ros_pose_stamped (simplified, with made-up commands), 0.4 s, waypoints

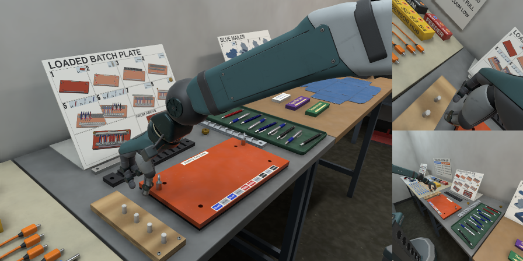R 311 -432 80, 0 1 -100, 48 -88 -1, 11, tips 15 28 125, 16 65 125, 6 44 74. Base. Camera 436 96 460, -39 -82 -42, -91 41 5
pose: {position: {x: 0.3111, y: -0.4321, z: 0.0798}, orientation: {x: -0.969, y: -0.246, z: 0.001, w: 0.004}}
gripper: {position: 0.0111}
thumb: {thumb_x: 0.0151, thumb_y: 0.0283, thumb_z: 0.1245}
index: {index_x: 0.0156, index_y: 0.0652, index_z: 0.1254}
middle: {middle_x: 0.0062, middle_y: 0.0438, middle_z: 0.0743}
base: {forward: 0.0000, left: 0.0000, turn_left: 0.000}

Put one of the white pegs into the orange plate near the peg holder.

pose: {position: {x: 0.3286, y: -0.4457, z: 0.0708}, orientation: {x: -0.967, y: -0.254, z: 0.000, w: 0.000}}
gripper: {position: 0.0115}
thumb: {thumb_x: 0.0150, thumb_y: 0.0284, thumb_z: 0.1245}
index: {index_x: 0.0155, index_y: 0.0650, index_z: 0.1254}
middle: {middle_x: 0.0061, middle_y: 0.0437, middle_z: 0.0749}
